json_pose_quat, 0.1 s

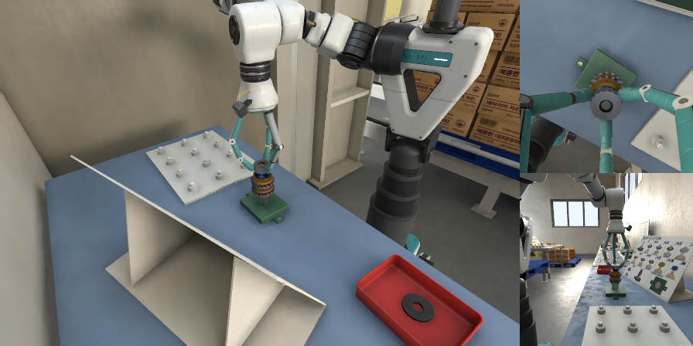R 507 -171 133, 0 0 -100, -12 -99 0, 34, tips 0 -23 199, 20 11 199, -21 12 199. Base. Camera 886 230 490, -56 -60 -57, -71 71 -6
{"arm": {"position": [0.507, -0.171, 0.133], "rotation": [0.001, -0.998, 0.062, 0.000], "gripper": 0.034, "thumb": [0.000, -0.023, 0.199], "index": [0.020, 0.011, 0.199], "middle": [-0.021, 0.012, 0.199]}, "base": [0.000, 0.000, 0.000]}

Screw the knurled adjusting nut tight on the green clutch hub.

{"arm": {"position": [0.507, -0.171, 0.134], "rotation": [0.001, -0.999, 0.047, 0.001], "gripper": 0.019, "thumb": [0.000, -0.019, 0.198], "index": [0.014, 0.009, 0.198], "middle": [-0.016, 0.009, 0.198]}}
